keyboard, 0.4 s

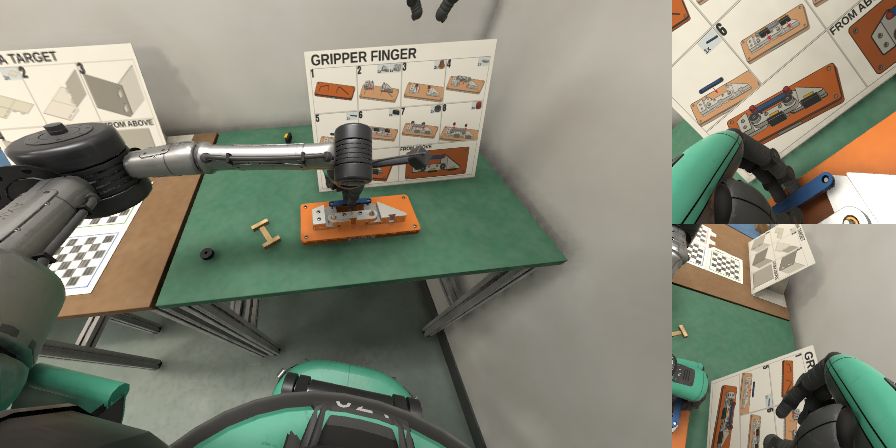R 125 68 412, 0 100 0, -91 0 42, 7, tips 16 31 125, 15 63 125, 6 43 74, -10 41 66, -21 39 59. L 24 375 351, 0 100 0, 9 0 -100, 9, tips 15 -34 124, 24 -58 126, 6 -58 125, -10 -43 56, -22 -41 51. Base. Camera 421, -2 80 60, 100 2 0

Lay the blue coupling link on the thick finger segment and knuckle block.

R> x1 L> f2 w2 x9
